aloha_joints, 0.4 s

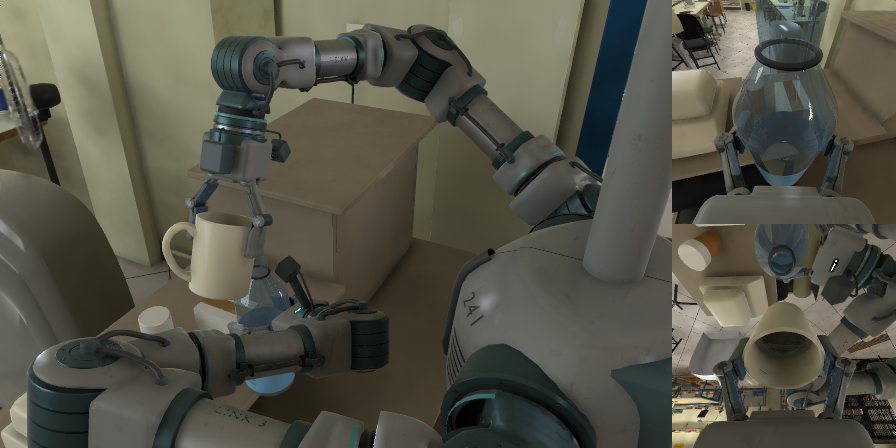R joints 122 20 -92 93 -54 75 -18, 416 59 527, -2 38 -92, -100 -4 0, 78. L joints 95 18 -110 138 14 -102 112, 432 -6 352, 92 -19 -35, -20 -98 0, 76. Torso joints 455. Base. Camera 0 489 901, 43 -74 -51, -87 -50 -1
[1.661, 0.309, -1.927, 2.405, 0.244, -1.779, 1.952, 0.79, 2.123, 0.346, -1.599, 1.631, -0.935, 1.316, -0.311, 0.81, 0.455, 0.000, 0.000, 0.000]

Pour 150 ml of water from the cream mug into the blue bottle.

[1.661, 0.308, -1.926, 2.406, 0.244, -1.781, 1.952, 0.69, 2.035, 0.430, -1.588, 1.747, -0.981, 1.146, -0.305, 0.71, 0.455, 0.000, 0.000, 0.000]
